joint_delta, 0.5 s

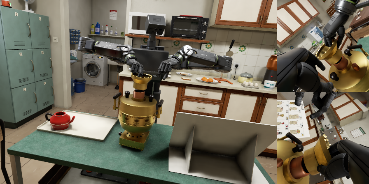R joints 108 41 -99 121 46 -51 48, 534 -24 344, 52 2 -86, 57 73 37, 0, tips 13 38 102, 22 47 105, 5 49 105, -9 36 46, -18 35 43. L joints 101 62 -83 129 71 -48 39, 481 103 364, 29 -24 -93, -71 60 -38, 18, tips 13 -18 104, 13 -61 105, 5 -36 62, -8 -34 55, -18 -33 50. Torso joints 704. Base. Camera 1371 96 532, -95 -12 -29, -15 99 8

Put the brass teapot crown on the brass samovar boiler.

R496493484522432479527500t500527483i494483492m499486492r500499500l500500500 L501500501500501499500501t500500500i500500500m500500500r500500500l500500499 T499
